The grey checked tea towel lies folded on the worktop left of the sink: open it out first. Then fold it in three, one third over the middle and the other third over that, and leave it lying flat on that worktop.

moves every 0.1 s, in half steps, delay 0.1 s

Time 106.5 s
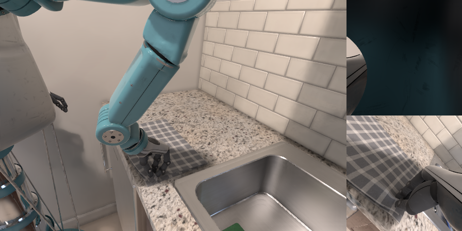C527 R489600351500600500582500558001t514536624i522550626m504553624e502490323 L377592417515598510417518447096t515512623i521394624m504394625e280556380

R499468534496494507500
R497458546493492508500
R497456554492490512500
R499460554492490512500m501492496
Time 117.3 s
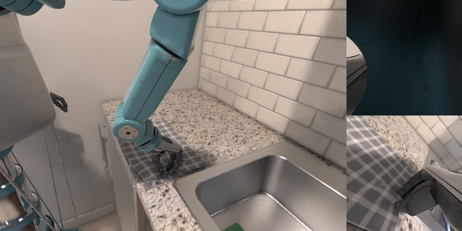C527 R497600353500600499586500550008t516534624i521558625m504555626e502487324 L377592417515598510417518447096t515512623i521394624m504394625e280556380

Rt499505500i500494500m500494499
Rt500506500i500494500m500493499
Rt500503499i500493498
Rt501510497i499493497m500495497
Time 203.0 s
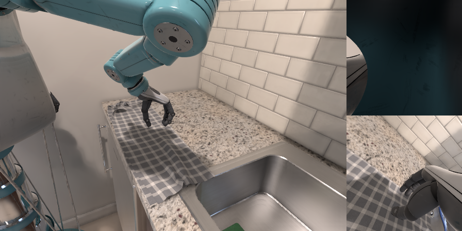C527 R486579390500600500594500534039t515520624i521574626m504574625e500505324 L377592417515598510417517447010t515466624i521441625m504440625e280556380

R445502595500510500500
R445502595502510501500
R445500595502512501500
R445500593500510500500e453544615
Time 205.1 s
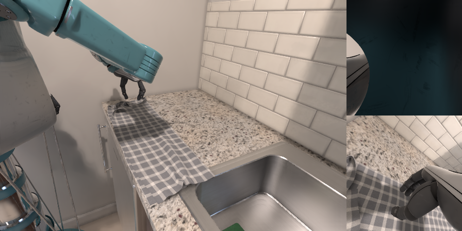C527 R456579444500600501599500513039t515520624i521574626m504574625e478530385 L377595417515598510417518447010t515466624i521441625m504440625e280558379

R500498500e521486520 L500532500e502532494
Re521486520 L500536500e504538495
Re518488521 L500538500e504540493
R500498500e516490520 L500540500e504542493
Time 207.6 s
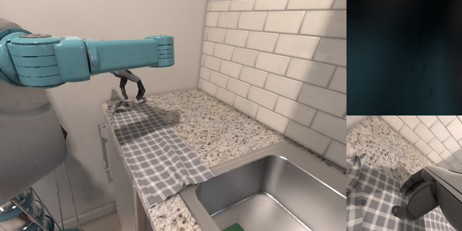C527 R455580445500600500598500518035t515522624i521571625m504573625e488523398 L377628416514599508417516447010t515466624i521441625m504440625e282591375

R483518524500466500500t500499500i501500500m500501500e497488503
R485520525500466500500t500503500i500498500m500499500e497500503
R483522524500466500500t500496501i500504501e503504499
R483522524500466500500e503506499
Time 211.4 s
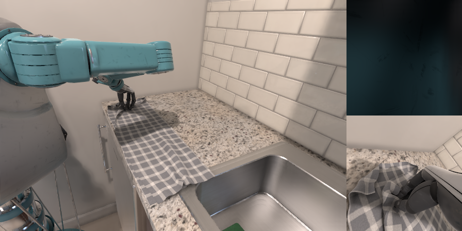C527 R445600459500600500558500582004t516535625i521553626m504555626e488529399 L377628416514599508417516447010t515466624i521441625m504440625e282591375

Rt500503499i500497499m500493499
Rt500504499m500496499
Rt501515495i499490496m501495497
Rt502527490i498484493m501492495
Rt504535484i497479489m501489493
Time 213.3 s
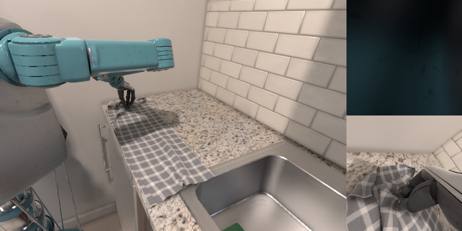C527 R446596460500600500558500582000t516537625i521550626m505548624e488527398 L377628416514599508417516447010t515466624i521441625m504440625e282591375

R514458515500494500500
R512466515500494500500
R509474511500496500500
R507486504
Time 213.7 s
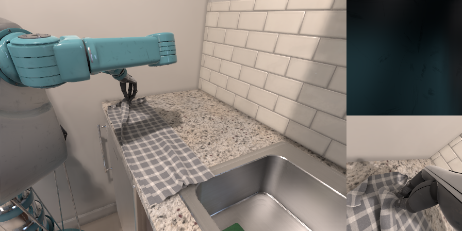C527 R448588463500600501555500584000t516537625i521550626m505548624e490522396 L377628416514599508417516447010t515466624i521441625m504440625e282591375

R504496501500498500500
hold
hold
hold
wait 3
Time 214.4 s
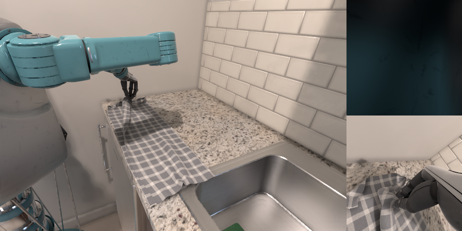C527 R449587463500600500554500584000t516537625i521550626m505548624e490521396 L377628416514599508417516447010t515466624i521441625m504440625e282591375

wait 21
R509492510500496500500
R521482518503492499500
R538468532503486497500
R552458541503482497500e513478479
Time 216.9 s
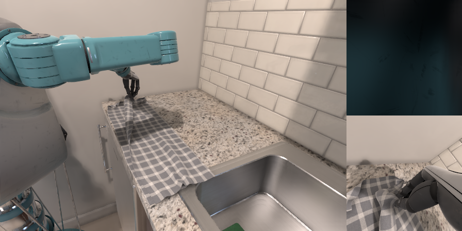C527 R452585466500600501550499586000t516537625i521550625m505547623e491521394 L377628416514599508417516447010t515466624i521441625m504440625e282591375

R557454549505478497500e514476477
R561458552509478497500e514486477
R564472553513480492500e509498486
R568486555519484487500e508506488
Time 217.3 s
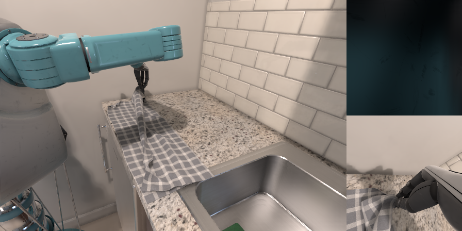C527 R462577475502600505538495592000t516537625i521550625m505547623e494517390 L377628416514599508417516447010t515466624i521441625m504440625e282591375

R569498557523486487500
R569504559526488486500
R569506557526488486500
R568510556526488486500
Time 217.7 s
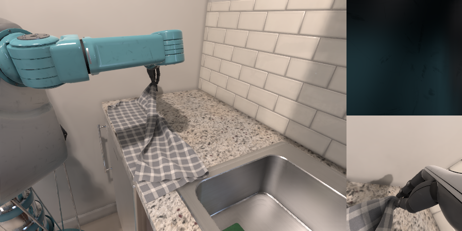C527 R479575489511597523525475593000t516537625i521550625m505547623e495520389 L377628416514599508417516447010t515466624i521441625m504440625e282591375

R569516553527490484500
R569524553527490484500
R569530551524490485500m500498499
R568534548524490485500
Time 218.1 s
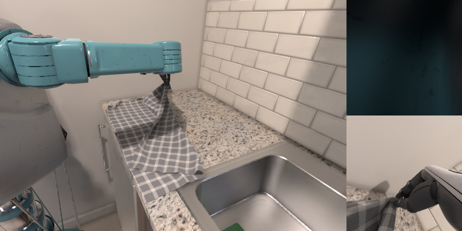C527 R494579501519589541514457589000t515538625i521550626m505543621e494527390 L377628416514599508417516447010t515466624i521441625m504440625e282591375

R565536545522492484500
R559538543520492486500
R551540538516494489500
R543544529511494491500
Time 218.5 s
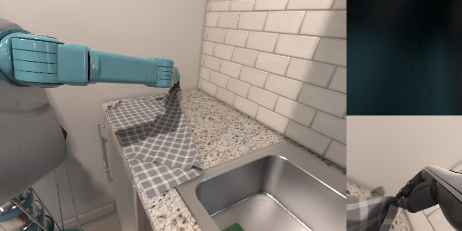C527 R508585511525580554503443582000t515538625i521550626m505543621e488539395 L377628416514599508417516447010t515466624i521441625m504440625e282591375

R528546516
R513544504503500497500
R503536497
R498532493
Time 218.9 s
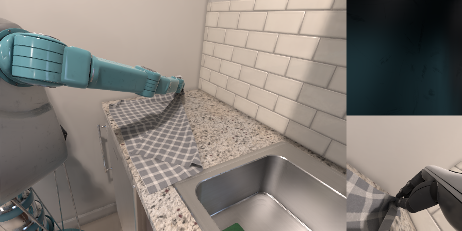C527 R513594514527577558499440580000t515538625i521550626m505543621e476549404 L377628416514599508417516447010t515466624i521441625m504440625e282591375

R497518495
hold
hold
hold
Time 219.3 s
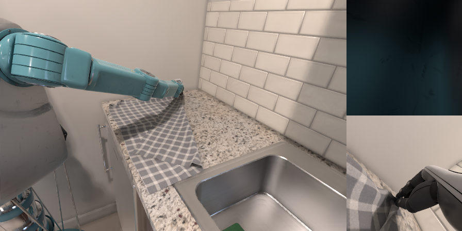C527 R513597513527577558499440580000t515538625i521550626m505543621e474552404 L377628416514599508417516447010t515466624i521441625m504440625e282591375

hold
Rt503527488i498481491m500501500
Rt502510496i499497498m499511503
Rt501493499i500513500m499518504
Rt500486500i500518500m499522504
Rt501482501i500517499m500518502
Rt500489501i500510500m500513501
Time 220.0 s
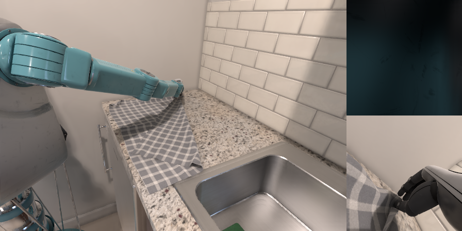C527 R513597513527577558499440580018t515531624i521564626m504562625e474552404 L377628416514599508417516447010t515466624i521441625m504440625e282591375

Rt500496500i500503500m500506501
Ri500499500m500502501
hold
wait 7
R500492500
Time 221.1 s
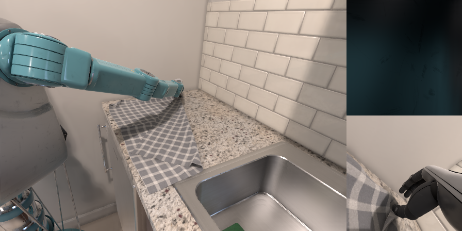C527 R513597513527577558499440580031t515524624i521569625m504570626e474552404 L377628416514599508417516447010t515466624i521441625m504440625e282591375

R501480498
R499472496
R497472495
R499478497500498500500
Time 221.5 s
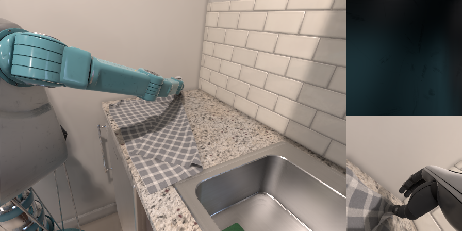C527 R513593513527577558499440580031t515524624i521569625m504570626e478551401 L377628416514599508417516447010t515466624i521441625m504440625e282591375

R498488499
hold
hold
R502500501
hold
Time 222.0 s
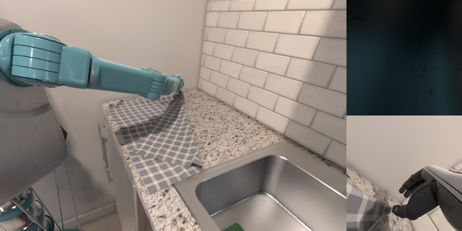C527 R512591513527577558499440580031t515524624i521569625m504570626e481549399 L377628416514599508417516447010t515466624i521441625m504440625e282591375

hold
R497488495500502500500
R496474488498502499500
R492458478496504501500
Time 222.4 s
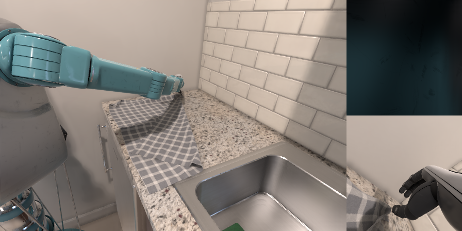C527 R512590512527577558499440580031t515524624i521569625m504570626e482549398 L377628416514599508417516447010t515466624i521441625m504440625e282591375

R489454469493508502500e549440460
R483462450489514507500
R478474434488518511500
R472486421485520514500
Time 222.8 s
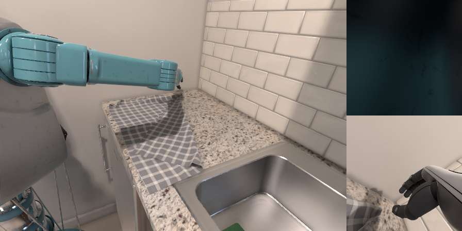C527 R510581505529580553505443582031t515524624i521569625m504570626e492538390 L377628416514599508417516447010t515466624i521441625m504440625e282591375

R469490416484522516500
R469492416484524516500e527470450
R469490416482526515500
R469490416482526515500
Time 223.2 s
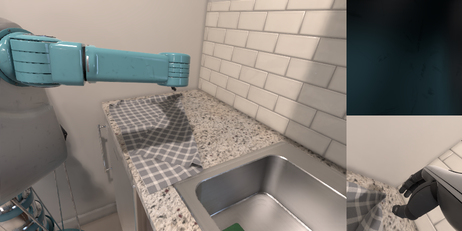C527 R504579487528587540524454585031t515524624i521569625m504570626e500532378 L377628416514599508417516447010t515466624i521441625m504440625e282591375

R470490418484524516500
R473492423485522514500
R476492433485520512500
R481494449489516509500
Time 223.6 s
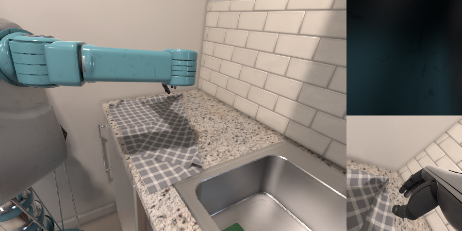C527 R498578469524594525544467584031t515524624i521569625m504570626e503528370 L377628416514599508417516447010t515466624i521441625m504440625e282591375

R488496466493510508500
R494498485
R499498497497502501500
hold
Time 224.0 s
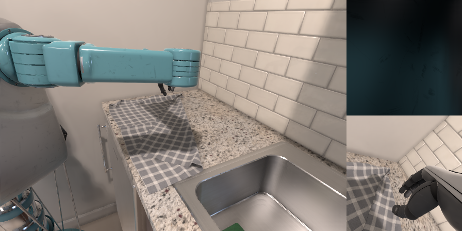C527 R495577461521596518552474581031t515524624i521569625m504570626e504528366 L377628416514599508417516447010t515466624i521441625m504440625e282591375

hold
hold
R500492500e499498497 L500492500e501494496
R500480500e497498495 L500480500e502482494
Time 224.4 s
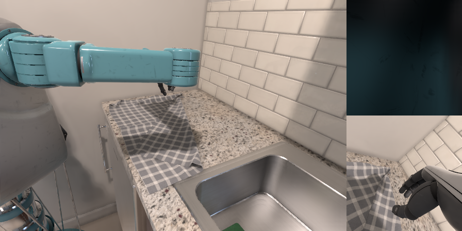C527 R495577461521596517552474581031t515524624i521569625m504570626e504528367 L377628416514599508417516447010t515466624i521441625m504440625e282591375

R501466498e496494492 L500468500e503470492
R501456498e494488492 L500458500e504462493
R500500500e498494499 L500500500e500492500
Re503506503 Le499516504
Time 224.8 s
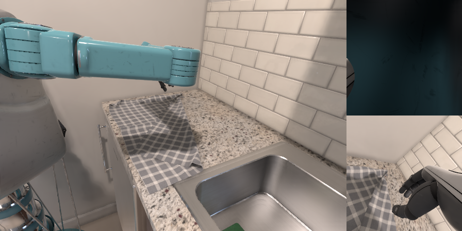C527 R495571461521596517552474581031t515524624i521569625m504570626e503526366 L377623416514599508417516447010t515466624i521441625m504440625e283585374

hold
hold
hold
hold
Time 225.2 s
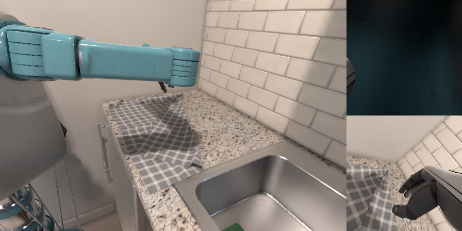C527 R495573461521596517552474581031t515524624i521569625m504570626e504527366 L377624417514599508417516447010t515466624i521441625m504440625e282588374

L503502505500502500500
L511504518500506500500
L523504537502512501500e522516541
L533502553502518501500e535520554
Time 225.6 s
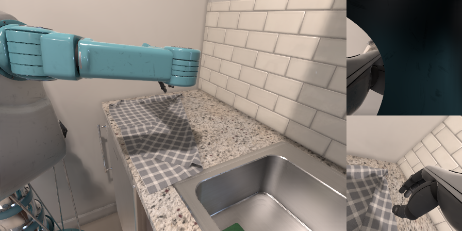C527 R495573461521596517552474581031t515524624i521569625m504570626e504527366 L378624418514599508416516448010t515466624i521441625m504440625e283588377

L534498556501518498500e533516558
L524494542501512498500e523508546
L512496521501506498500e511502523
hold
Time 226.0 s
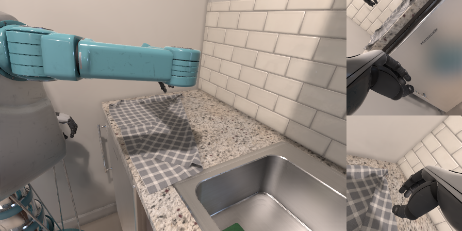C527 R495573461521596517552474581031t515524624i521569625m504570626e504527366 L384624428515599507411517458010t515466624i521441625m504440625e289591388

hold
hold
L500498500
R500494500 L500492500
R500482500e497506497 L500482500e499484504
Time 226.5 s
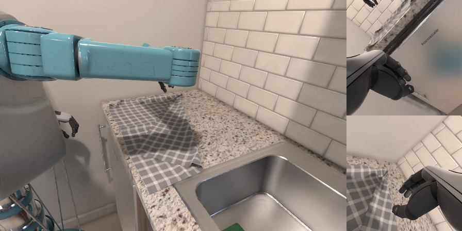C527 R495573461521596517552474581031t515524624i521569625m504570626e504527366 L385624429516598507410518459010t515466624i521441625m504440625e290591388

R500466500e494502494 L500470500e496466505
R499454497e492490493 L498458499e496456505
R499446497e491484495 L498448499e498456506
R500450500e492480497 L500448500e500456506
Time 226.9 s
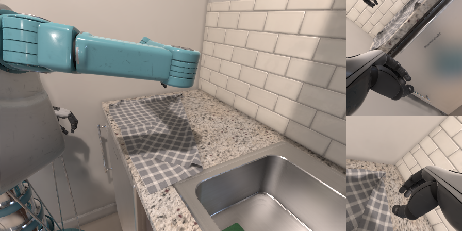C527 R495566461521596517552474581031t515524624i521569625m504570626e503526365 L385617429516598507410518459010t515466624i521441625m504440625e289586389

R502456501e492478497 L500456500e499456504
R500460500e492476497 L500460500e499456502
R500460500e492474497 L500458500e499456502
R500456500e492474497 L500456500e499456502
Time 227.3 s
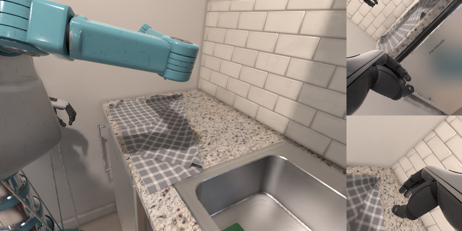C527 R495556460521596517552474581031t515524624i521569625m504570626e501522365 L385607429516598507410518459010t515466624i521441625m504440625e289576390

R500458500e492474499 L500458500e499456502
R499458502e492474499 L500458500e499456502
R499458502e492476499 L500458500e499456502
R500460500e490478499 L500460500e499456502
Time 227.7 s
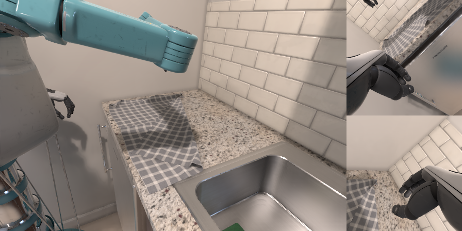C527 R495547461521596517552474581031t515524624i521569625m504570626e499516364 L385598429516598507410518459010t515466624i521441625m504440625e289567390

R500462500e490480499 L500460500e499456504
R502466501e488484498 L500466500e497456501
R500478500e485492499 L500476500e498460499
R500492500e487506500
